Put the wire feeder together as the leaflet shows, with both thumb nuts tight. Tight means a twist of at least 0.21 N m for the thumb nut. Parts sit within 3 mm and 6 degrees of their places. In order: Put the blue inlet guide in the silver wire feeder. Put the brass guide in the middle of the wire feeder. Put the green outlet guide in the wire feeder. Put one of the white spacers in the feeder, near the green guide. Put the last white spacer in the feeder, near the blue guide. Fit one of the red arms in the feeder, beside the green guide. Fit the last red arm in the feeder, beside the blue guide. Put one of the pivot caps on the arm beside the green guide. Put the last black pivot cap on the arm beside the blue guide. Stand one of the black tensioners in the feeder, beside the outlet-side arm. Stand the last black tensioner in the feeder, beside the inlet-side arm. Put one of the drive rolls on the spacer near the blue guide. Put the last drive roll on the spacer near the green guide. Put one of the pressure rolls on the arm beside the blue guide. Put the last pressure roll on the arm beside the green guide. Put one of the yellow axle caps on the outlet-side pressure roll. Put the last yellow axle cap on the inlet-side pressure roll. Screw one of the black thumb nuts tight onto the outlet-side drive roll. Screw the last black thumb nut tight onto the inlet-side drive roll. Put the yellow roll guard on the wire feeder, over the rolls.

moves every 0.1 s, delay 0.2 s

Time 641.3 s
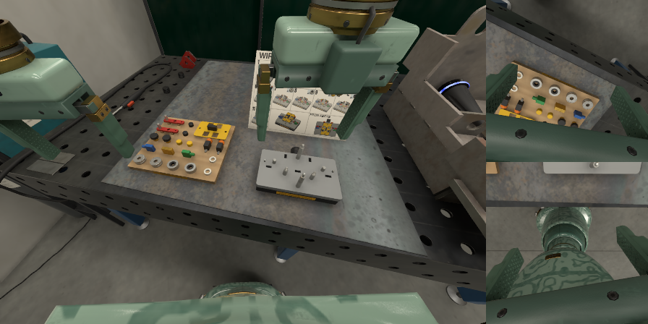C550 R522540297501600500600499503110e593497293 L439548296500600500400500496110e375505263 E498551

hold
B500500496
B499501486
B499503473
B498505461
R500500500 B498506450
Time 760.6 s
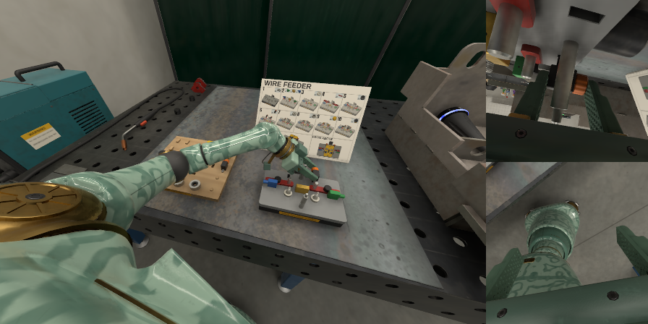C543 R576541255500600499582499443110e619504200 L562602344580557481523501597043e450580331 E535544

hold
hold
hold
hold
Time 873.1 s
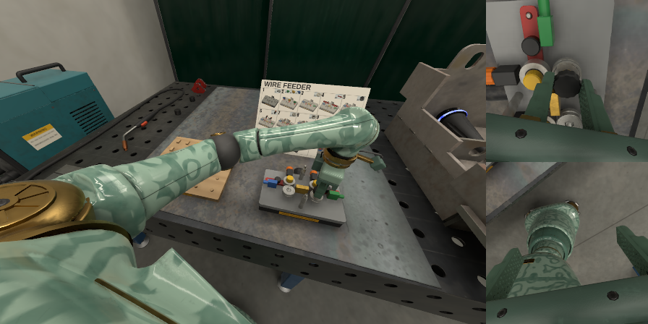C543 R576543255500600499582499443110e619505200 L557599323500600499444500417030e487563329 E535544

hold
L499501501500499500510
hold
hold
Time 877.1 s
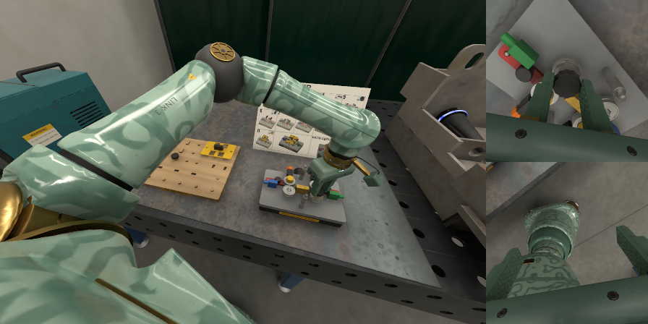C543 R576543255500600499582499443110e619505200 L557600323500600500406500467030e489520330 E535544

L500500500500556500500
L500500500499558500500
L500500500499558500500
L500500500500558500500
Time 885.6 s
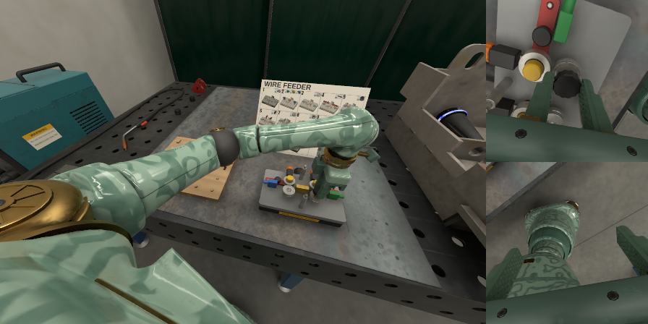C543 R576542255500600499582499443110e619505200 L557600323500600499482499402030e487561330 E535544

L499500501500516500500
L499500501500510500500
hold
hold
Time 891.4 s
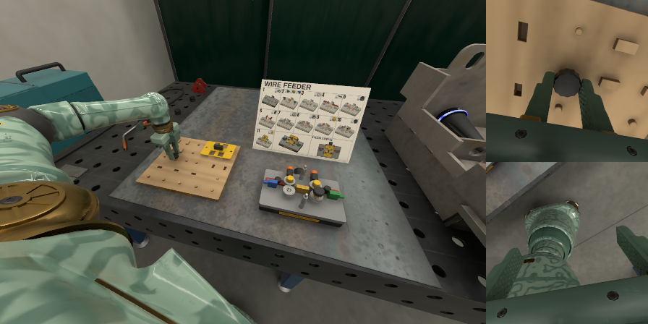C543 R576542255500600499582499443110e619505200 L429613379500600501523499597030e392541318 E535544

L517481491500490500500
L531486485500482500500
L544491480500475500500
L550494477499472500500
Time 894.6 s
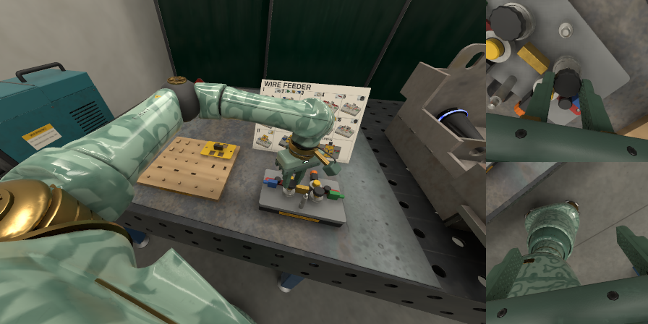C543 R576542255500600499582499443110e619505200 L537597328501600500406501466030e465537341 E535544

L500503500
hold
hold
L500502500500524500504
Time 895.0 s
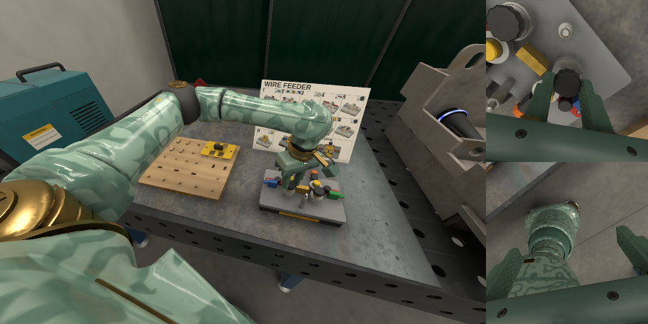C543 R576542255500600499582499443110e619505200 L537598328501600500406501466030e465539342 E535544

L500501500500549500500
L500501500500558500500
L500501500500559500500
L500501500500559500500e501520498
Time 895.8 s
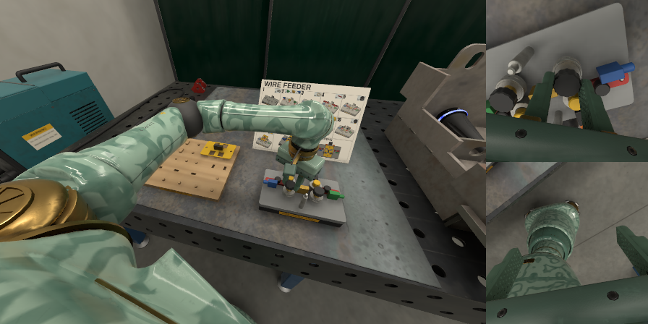C543 R576542255500600499582499443110e619505200 L537598328501600499438501578030e465548341 E535544

L500501499500559500500
L500501499501559500500
L500501499501558500500e502519495
L500501500500558500500
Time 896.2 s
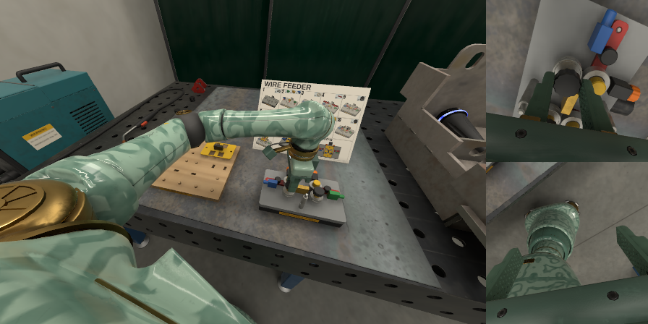C543 R576542255500600499582499443110e619505200 L537599328501600499511501599030e466555339 E535544

L500501500500559499500
L499502500501559499500
L499502500501559500500
L499502500501559500500e501508497
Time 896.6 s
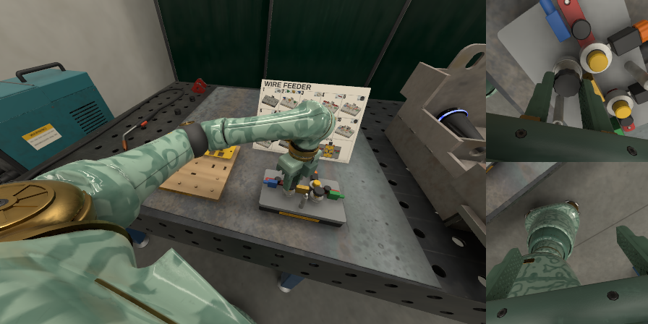C543 R576542255500600499582499443110e619505200 L537598328501600499589500545030e467562337 E535544

L499502500500558499500e499503499
L499502500500558500500e499501500
L499502500500559500500e500503499
L499501500500559500500e500503499
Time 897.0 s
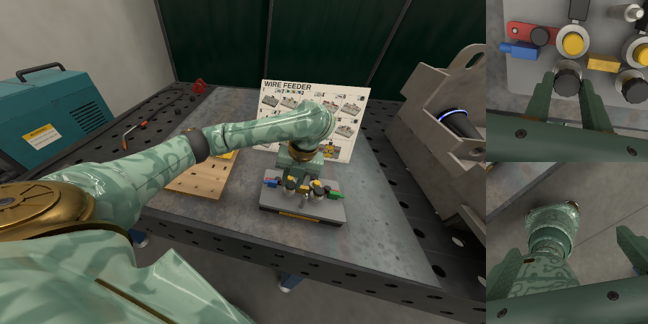C543 R576542255500600499582499443110e619505200 L537598328501600499591499459030e467565336 E535544

L500501500501558500500e499501499
L500501500501558500500e499500500
L500501501500559500500e500502499
L500501501500559500500e500504499
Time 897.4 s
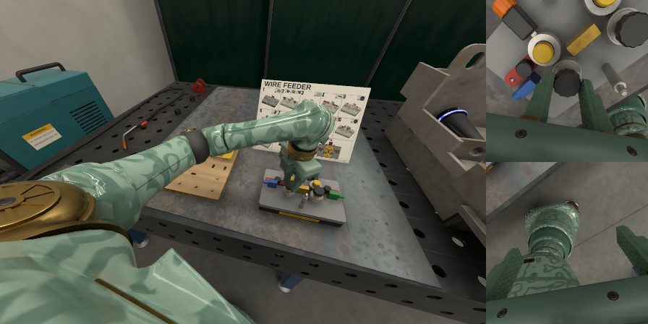C543 R576542255500600499582499443110e619505200 L537599328501600499526499404030e467565336 E535544

L500501501501554500500
L500501500501533500500
L500501500501512500500
hold
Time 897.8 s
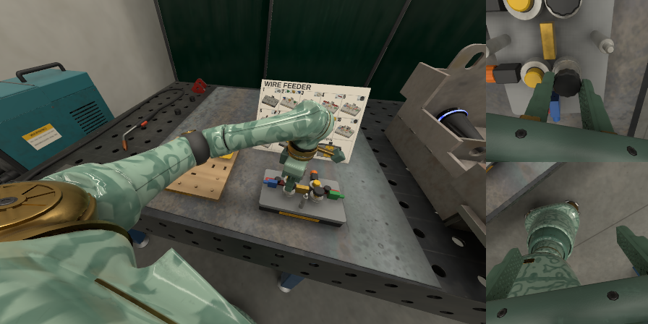C543 R576542255500600499582499443110e619505200 L537598328501600499443500418030e468566335 E535544

hold
L500500500500500500510
L501499500500496500500
L501499499500475499500
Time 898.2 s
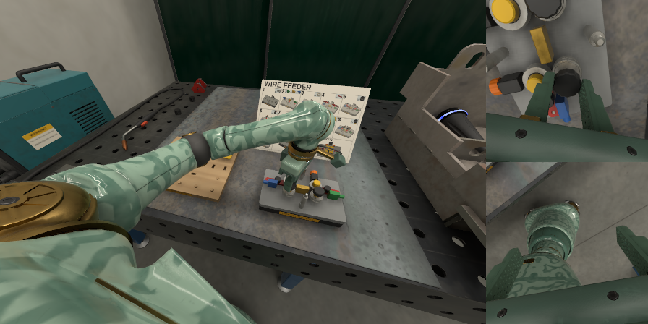C543 R576542255500600499582499443110e619505200 L537599328501600499435500424030e468567335 E535544

L500499499500453500500
L499499500500444500500
L499499500500442500500e496485506
L500499500500442500500
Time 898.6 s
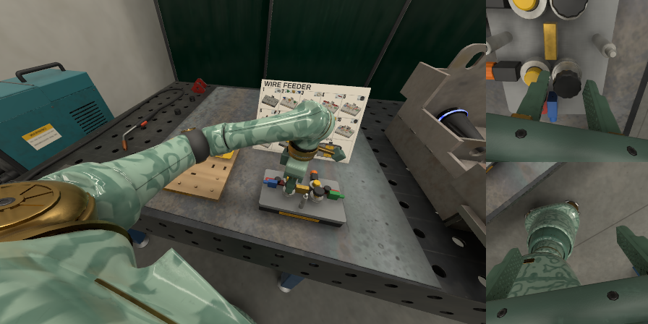C543 R576542255500600499582499443110e619505200 L537598328501600499467499406040e467564336 E535544

L500499500500442500500
L499499500500442500500
L499499499500443500500
L500499499500443500500e498487503
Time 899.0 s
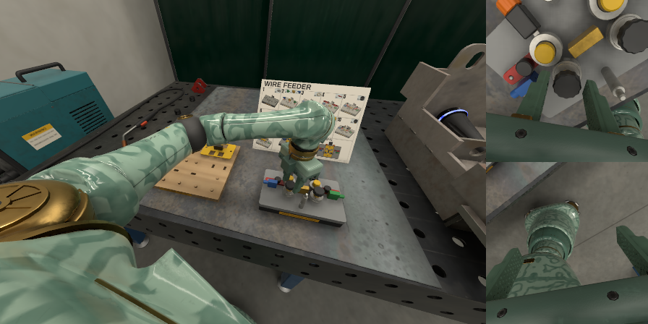C543 R576542255500600499582499443110e619505200 L537598328501600500552499415040e466556339 E535544

L500499500500442500500
L500500500499442500500
L499499500499442499500
L499499499500442500500
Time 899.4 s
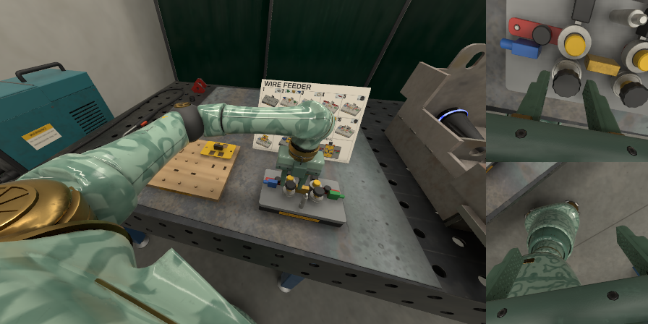C543 R576542255500600499582499443110e619505200 L537598328501600500597499476040e465549341 E535544

L500499499500443500500
L500499500500443500500
L500499500499442500500
L500499499499442500500
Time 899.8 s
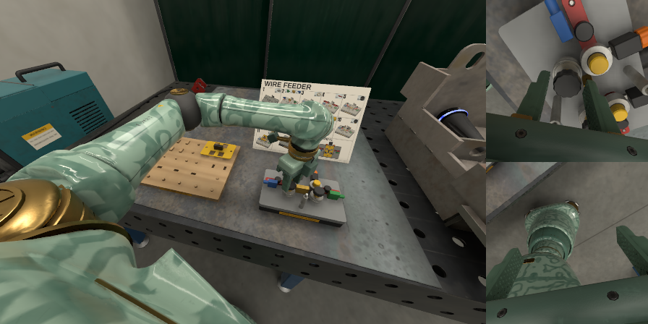C543 R576542255500600499582499443110e619505200 L537598328501600500580499560040e465542341 E535544

L500499499499443500500e502488499
L500499499500443500500
L499500500500442500500
L499500500499442500500
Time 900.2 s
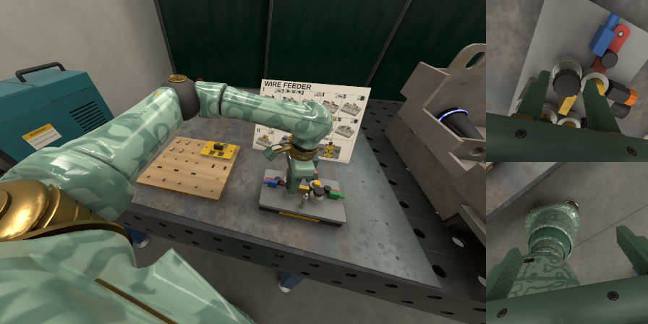C543 R576542255500600499582499443110e619505200 L537598328501600499493501600040e465535341 E535544

L500499499499442500500
L500499499500442500500
L500499500500443500500
L499499500499443500500
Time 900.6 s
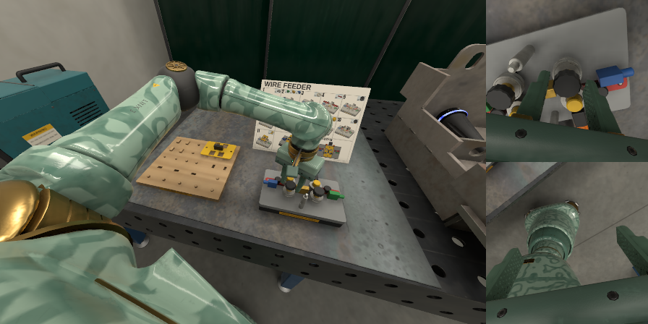C543 R576543255500600499582499443110e619505200 L537599328501600499418501558040e466528340 E535544

L499499499499446500494
L500499499500467500500
L500499499500489500500
L500500500500499500494
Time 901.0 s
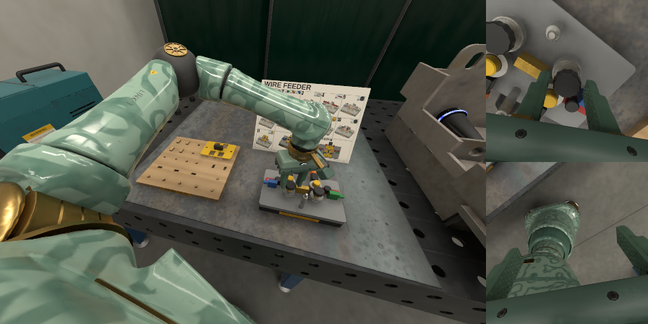C543 R576543255500600499582499443110e619505200 L537599328501600499403501476038e468521339 E535544

hold
L500500500500500500494
hold
hold
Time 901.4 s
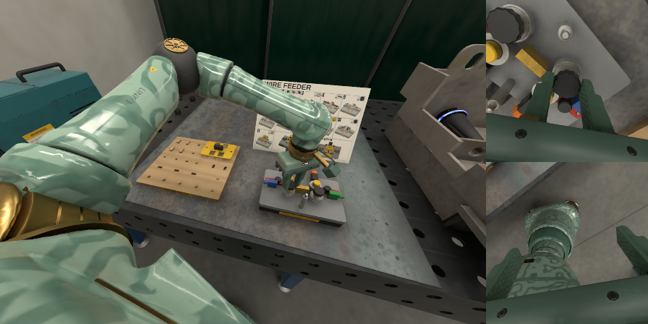C543 R576543255500600499582499443110e619505200 L537599328501600499406500466030e469520339 E535544

L500500500500505500500
L500500500500525500500
L500500500500546499500
L500500501500556499500
L500500501501558500500
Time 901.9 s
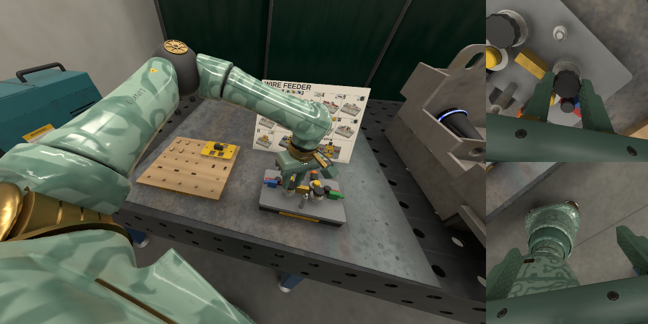C543 R576543255500600499582499443110e619505200 L537599328501600499402500482030e468522339 E535544

L500500501501558499500
L500500501500559499500
L501500500500559499500
L501500500501558499500
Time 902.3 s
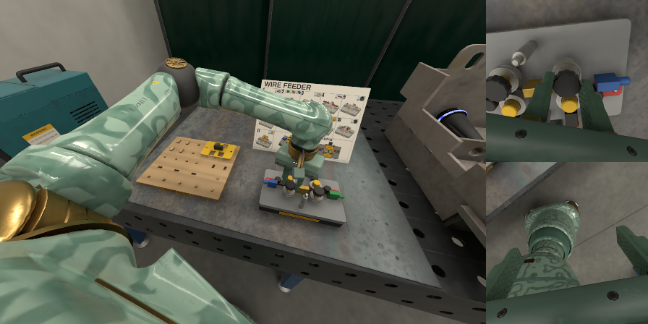C543 R576543255500600499582499443110e619505200 L537599328501600499422501563030e466529341 E535544

L501500500501558499500
L501500500500558500500
L501500500500558500500
L501500499500558499500
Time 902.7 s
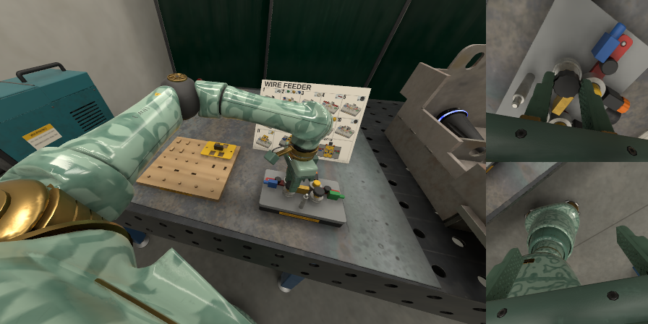C543 R576543255500600499582499443110e619505200 L537599328501600499489501599030e465536341 E535544

L501500499500558499500
L501500499500558499500
L501500499500558499500
L500500499501558499500e500520498
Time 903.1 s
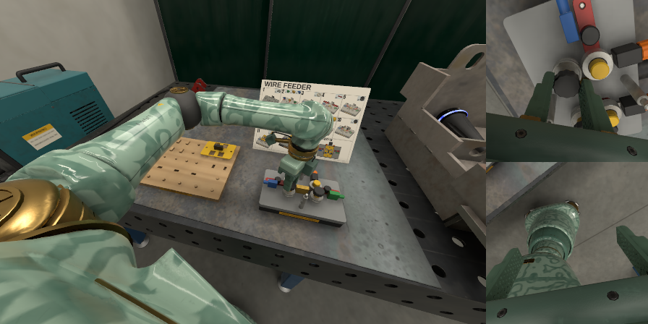C543 R576543255500600499582499443110e619505200 L537599328500600499578500563030e465543341 E535544

L500500499501558499500
L500500499500558499500
L500500499500558500500
L500501499500558500500
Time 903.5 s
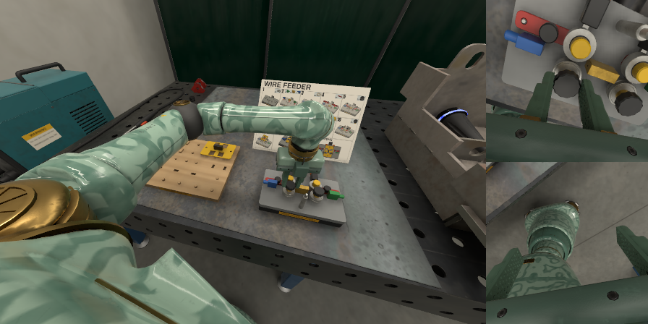C543 R576542255500600499582499443110e619505200 L537598328500600500598500480030e465550340 E535544

L499501499500558499500
L499501499500558500500e502520494
L499501499500558500500
L499501500500558500500
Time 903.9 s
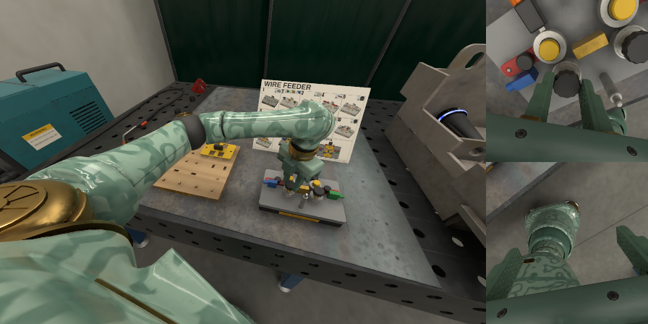C543 R576542255500600499582499443110e619505200 L537599328501600500546499411030e466557339 E535544

L499501500500558500500
L499501500500554500500e504518493
L499501500500533500500
L499501501500511500500
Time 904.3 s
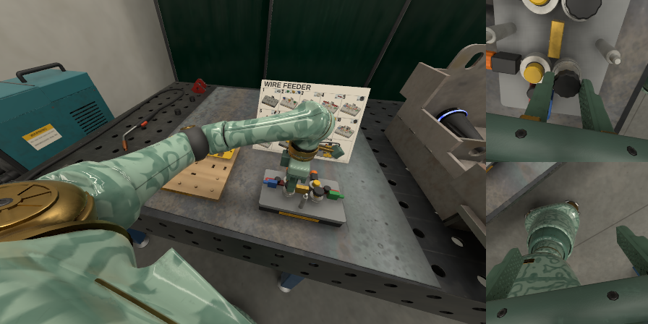C543 R576543255500600499582499443110e619505200 L537599328501600499471500404030e467564336 E535544

hold
hold
L499501501501499500510
hold
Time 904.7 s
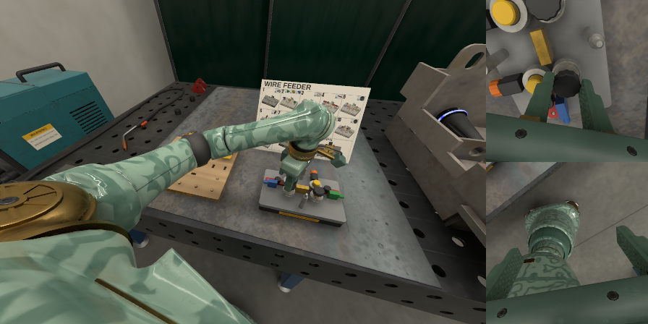C543 R576542255500600499582499443110e619505200 L537598328501600499435500424030e468567335 E535544

hold
L500499499500500500500
L500499499500496500500
L500499499500475500500
